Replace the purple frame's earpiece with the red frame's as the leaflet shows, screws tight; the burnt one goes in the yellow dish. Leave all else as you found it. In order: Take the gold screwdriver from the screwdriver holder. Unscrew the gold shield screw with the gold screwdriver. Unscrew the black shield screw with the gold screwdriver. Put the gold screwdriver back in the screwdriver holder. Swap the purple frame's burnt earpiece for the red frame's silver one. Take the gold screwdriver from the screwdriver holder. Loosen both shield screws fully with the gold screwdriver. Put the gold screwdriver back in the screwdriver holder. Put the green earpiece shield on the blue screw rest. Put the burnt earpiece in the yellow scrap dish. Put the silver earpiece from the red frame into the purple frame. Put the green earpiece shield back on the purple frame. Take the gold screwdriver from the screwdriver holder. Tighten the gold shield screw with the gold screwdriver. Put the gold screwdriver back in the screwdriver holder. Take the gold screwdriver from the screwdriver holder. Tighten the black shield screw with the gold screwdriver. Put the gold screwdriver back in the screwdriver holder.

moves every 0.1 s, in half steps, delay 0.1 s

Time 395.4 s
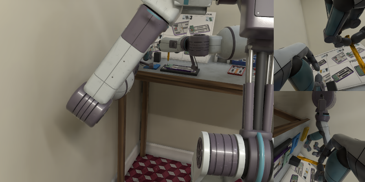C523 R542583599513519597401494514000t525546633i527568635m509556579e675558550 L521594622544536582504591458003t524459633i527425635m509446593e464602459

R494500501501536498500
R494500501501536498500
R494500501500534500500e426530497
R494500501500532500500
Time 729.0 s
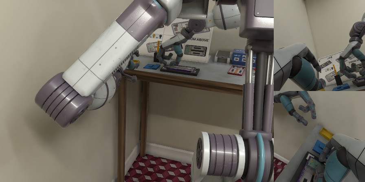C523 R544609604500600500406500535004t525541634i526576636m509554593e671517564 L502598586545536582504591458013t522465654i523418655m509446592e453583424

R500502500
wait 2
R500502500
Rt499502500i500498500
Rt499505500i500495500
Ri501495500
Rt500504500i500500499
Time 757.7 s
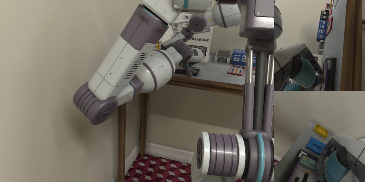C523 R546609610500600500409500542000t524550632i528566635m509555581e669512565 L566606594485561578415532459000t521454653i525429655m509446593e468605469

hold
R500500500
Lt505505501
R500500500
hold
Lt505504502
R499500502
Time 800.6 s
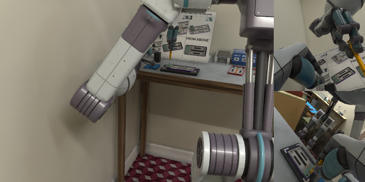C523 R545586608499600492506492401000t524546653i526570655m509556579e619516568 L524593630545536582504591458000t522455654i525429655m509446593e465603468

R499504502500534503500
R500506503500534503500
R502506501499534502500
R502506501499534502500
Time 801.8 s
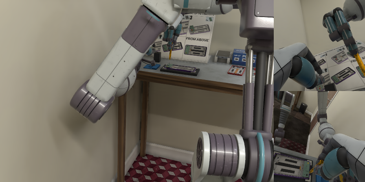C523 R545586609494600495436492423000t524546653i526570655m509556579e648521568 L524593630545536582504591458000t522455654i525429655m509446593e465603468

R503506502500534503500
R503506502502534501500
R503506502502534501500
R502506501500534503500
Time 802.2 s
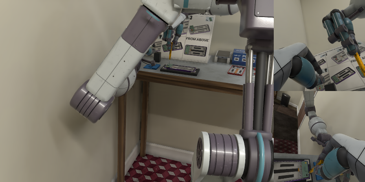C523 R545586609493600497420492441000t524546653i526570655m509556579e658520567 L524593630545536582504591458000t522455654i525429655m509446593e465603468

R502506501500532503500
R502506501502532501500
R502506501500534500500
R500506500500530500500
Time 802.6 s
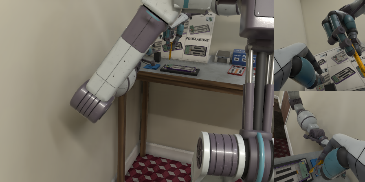C523 R545586609492600499406492466000t525546653i526569655m509556579e668517565 L524593630545536582504591458000t522455654i525429655m509446593e465603468

R500506500502526501500
R501506498502522501500
R503506500502516501500
hold
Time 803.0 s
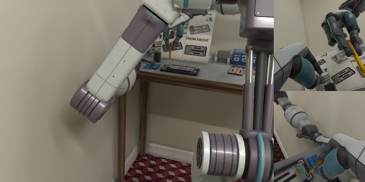C523 R545586609492600500402492482000t525546653i526569655m509556579e671514564 L524593630545536582504591458000t522455654i525429655m509446593e465603468

hold
hold
hold
R500502500
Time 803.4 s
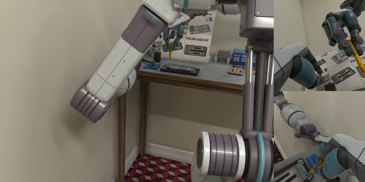C523 R545586609491600501401492486000t525546653i526569655m509556579e672514564 L524593630545536582504591458000t522455654i525429655m509446593e465603468

R500500500
R502500501
R502498501
hold
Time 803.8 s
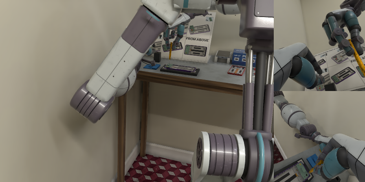C523 R546585609492600501401492485000t525546653i526569655m509556579e673513564 L524594630545536582504591458000t522455654i525429655m509446593e465603468

Rt503519493
hold
hold
R503500500500498500500
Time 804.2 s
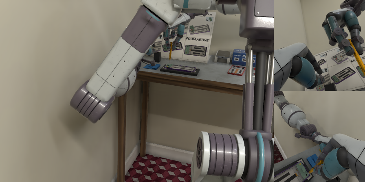C523 R546585609492600501401492485000t524546653i526569655m509556579e673513564 L524593630545536582504591458000t522455654i525429655m509446593e465603468

R503500500500496500500
R500500500500496500500
R498502499500496500500
R498504499500496500500
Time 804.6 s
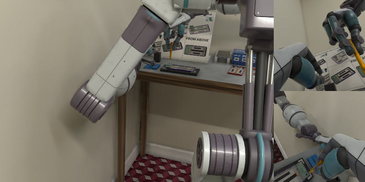C523 R546585609491600501402492483000t524546653i526569655m509556579e673514564 L524593630545536582504591458000t522455654i525429655m509446593e465603468

R500504500500496500500
R500504500500496500500
hold
hold
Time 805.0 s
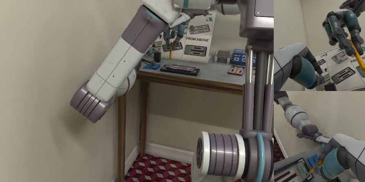C523 R546586609491600501402492480000t524546653i526569655m509556579e672515564 L524593630545536582504591458000t522455654i525429655m509446593e465603468

R500504500500494500500
R500504500500488500500
R500504500498482499500
R502504501500476500500
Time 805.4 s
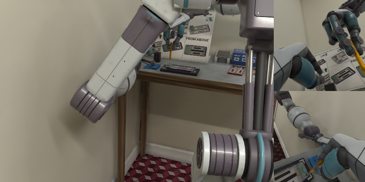C523 R546586609491600500404492474000t524546653i526570655m509556579e671516564 L524593630545536582504591458000t522455654i525429655m509446593e465603468

R499504502500470500500t502518494
R499504502500466500500
R497504500498466499500
R498504499498466499500
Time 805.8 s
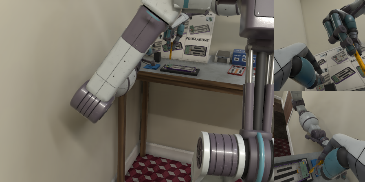C523 R546586609491600498412491453000t524546653i526569655m509556579e665520565 L524594630545536582504591458000t522455654i525429655m509446593e465603468

R499502502501466498500
R499502502501464498500
R497504500498464499500
R497504500498466499500
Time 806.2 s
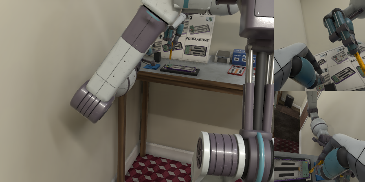C523 R545586609492600496429491430000t524546653i526569655m509556579e653521567 L524594630545536582504591458000t522455654i525429655m509446593e465603468

R497504500501466498500
R500504500501466498500
R500504500500466497500
R498504499500466497500
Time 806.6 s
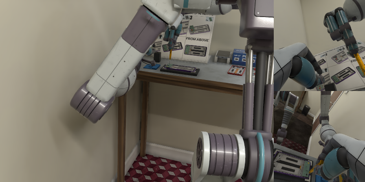C523 R545586609493600494446491416000t524546653i526569655m509556579e646521568 L524593630545536582504591458000t522455654i525429655m509446593e465603468

R497504500501466498500
R497504500501464498500
R497504500500464497500
R498504499500466497500
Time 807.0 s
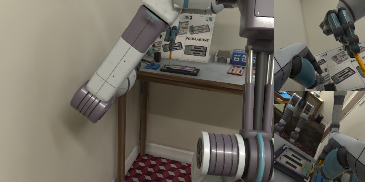C523 R545586609494600493469491405000t524546653i526569655m509556579e635520568 L524593630545536582504591458000t522455654i525429655m509446593e465603468

R500504500501466498500
R500504500501466498500
R497504500501464498500
R497504500501464498500
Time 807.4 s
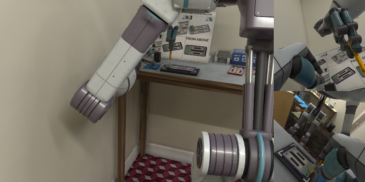C523 R545586609496600492494492401000t524546653i526569655m509556579e626519568 L524594630545536582504591458000t522455654i525429655m509446593e465603468

R498504499501466498500
R500504500500466497500
R500504500498466499500
R498504499500466500500
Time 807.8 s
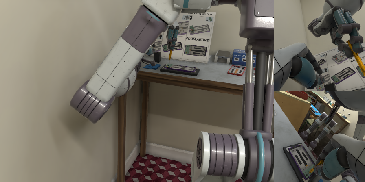C523 R545586608499600491520491402000t524546653i526569655m509556579e617517567 L524593630545536582504591458000t522455654i525429655m509446593e465603468

R500504497501464498500
R500504497501464498500e471474497
R498504499501466498500e472464498
R500504500501466498500e475466497
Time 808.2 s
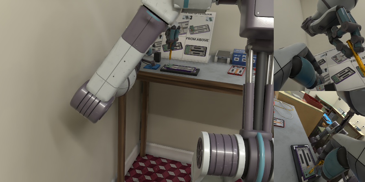C523 R545586608501600491544492411000t524546653i526569655m509556579e611514566 L524593630545536582504591458000t522455654i525429655m509446593e465603468

R498504499500466500500
R500504500500466500500e482476495
R500504500501464498500
R498504499501464498500
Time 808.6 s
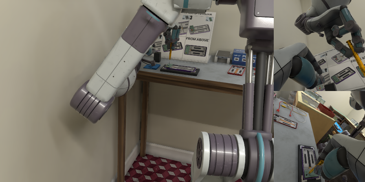C523 R545586608503600492565492424000t524546653i526569655m509556579e606508566 L524593630545536582504591458000t522455654i525429655m509446593e465603468

R498504499500466500500
R500504500500466500500
R500504500500466500500
R500504500500466500500e506494502
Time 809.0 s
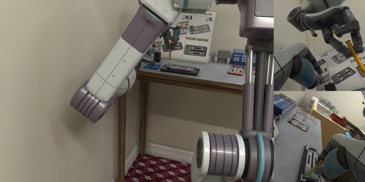C523 R545586608505600493582492444000t524546653i526569655m509556579e605505565 L524594630545536582504591458000t522455654i525429655m509446593e465603468

R500504500500468500500
R500504500500472500500e510500502
R500504500502478501500
R500504500500486500500
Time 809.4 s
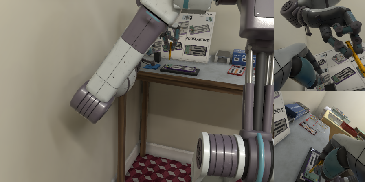C523 R545586608506600494593492463000t524546653i526569655m509556579e606503566 L524593630545536582504591458000t522455654i525429655m509446593e465604468

R500504500501492498500e503506500
hold
hold
hold
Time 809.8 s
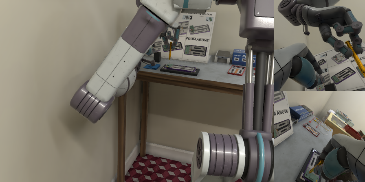C523 R545586608507600495594492468000t524546653i526569655m509556579e607504566 L524593630545536582504591458000t522455654i525429655m509446593e465603468

R500504500499494502500
R500504500499488502500
R500504500500482500500e510504502
R500504500500476500500e515510503
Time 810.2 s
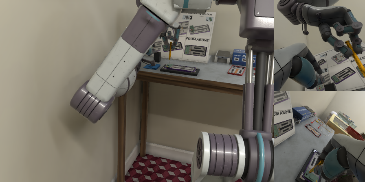C523 R545586608507600495596492474000t524546653i526569655m509556579e607503566 L524593630545536582504591458000t522455654i525429655m509446593e465603468

R501504498500472500500e518508503
R503504500500468500500e519506504
R501504498500466500500e523510506
R498504499502466501500e525512506
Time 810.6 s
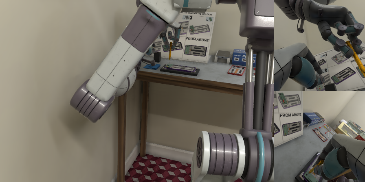C523 R545586608508600496600492496000t524546653i526569655m509556579e611504567 L524594630545536582504591458000t522455654i525429655m509446593e465603468

R500504500502468501500e525512506
R500504500500468500500e527514504
R501504498500466500500e528516505
R500504500500466500500e531516505
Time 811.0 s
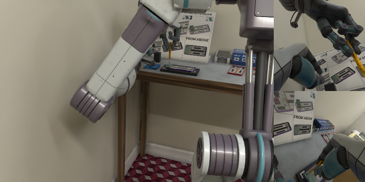C523 R545586607508600499598492520000t524546653i526569655m509556579e616506568 L524594630545536582504591458000t522455654i525429655m509446593e465603468

R500504500500466500500e531518505
R500504500500466500500e534520504
R502504501502468501500e535520502
R503504500502468501500
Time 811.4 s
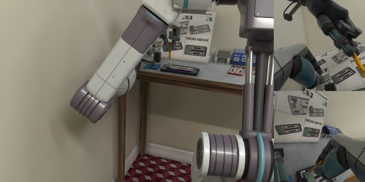C523 R545586608509600501589492544000t524546653i526569655m509556579e622510569 L524593630545536582504591458000t522455654i525429655m509446593e465603468

R503504500500466500500e535508502
R500504500499466502500e538520502
R500504500499468502500
R503504500502468501500e537512499
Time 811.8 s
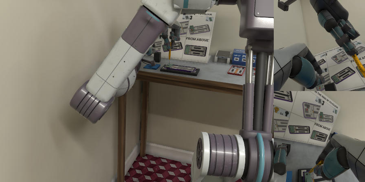C523 R545586608508600503576492565000t524546653i526569655m509556579e629512569 L524594630545536582504591458000t522455654i525429655m509446593e465603468

R503504500502466501500e543526498
R503504500499466502500e544532497
R502504501499466502500e544530497
R502504501502466501500
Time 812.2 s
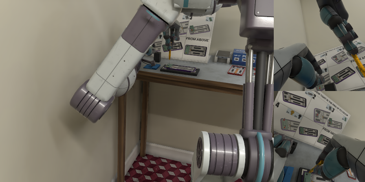C523 R545585607507600505557492581000t524546653i526569655m509556579e637516569 L524593630545536582504591458000t522455654i525429655m509446593e465603468

R502504501502466501500e538480502
R502504501499468502500
R503504500499468502500
R503504500499466502500
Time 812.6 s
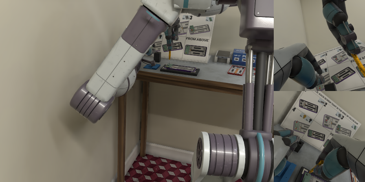C523 R545586608506600506536492593000t524546653i526569655m509556579e645514569 L524593630545536582504591458000t522455654i525429655m509446593e465603468

R502504501499466502500
R503504502499466502500
R503504500499466502500
R503504500499468502500e545508492
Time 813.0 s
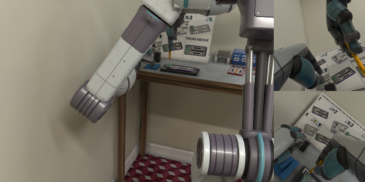C523 R546586608504600507511492599000t524546653i526569655m509556579e653511568 L524593630545536582504591458000t522455654i525429655m509446593e465603468

R502504501500466503500
R503504502500466503500
R502504501499466502500
R500504503499468502500
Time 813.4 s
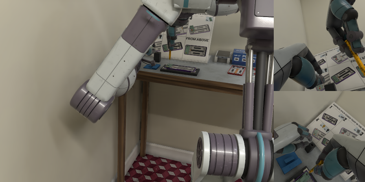C523 R546586608502600508486492599000t524546653i526569655m509556579e661510567 L524593630545536582504591458000t522455654i525429655m509446593e465603468

R500504503499468502500
R503504502499466502500
R503502502499466502500
R503502502499466502500
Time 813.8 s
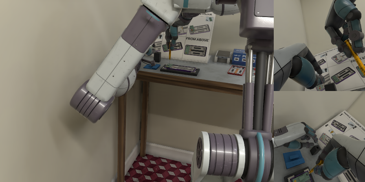C523 R546586608500600508463492592000t524546653i526569655m509556579e668508565 L524594630545536582504591458000t522455654i525429655m509446593e465603468

R500500500499466502500
R502498501499466502500
R502498501499468502500
R502498501499468502500
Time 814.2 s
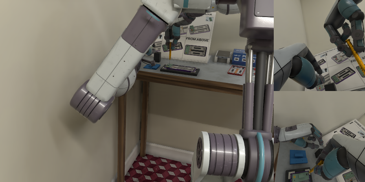C523 R546585608498600508441492580000t524546653i526569655m509556579e674506564 L524594630545536582504591458000t522455654i525429655m509446593e465603468

R502496501499470502500
R502494504499472502500
R500496503499478502500
R500498500499486502500
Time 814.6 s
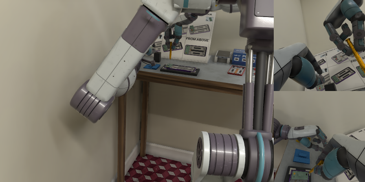C523 R546585608496600507425492566000t524546653i526569655m509556579e677502563 L524593630545536582504591458000t522455654i525429655m509446593e465603468

R500500500499492502500
Rt504519493
hold
hold
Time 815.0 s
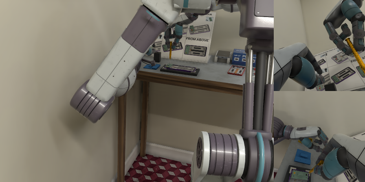C523 R546585608495600507422492562000t524546653i526569655m509556579e677501563 L524594630545536582504591458000t522455654i525429655m509446593e465603468

R500496497500502500500 L498500496
R497492493 L497500493
R495492489500504500500 L497502491
R494494488 L497502491
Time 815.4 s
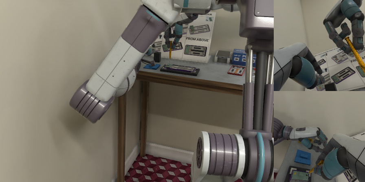C523 R546583608495600507422492562000t524546653i526569655m509556579e677501563 L524594629545536582504591458000t522455654i525429655m509446593e465603467

R494496484500504500500 L496502488
R492496480 L496500488
R490498479500502500500 L496502488
R490498479500504500500 L496502488
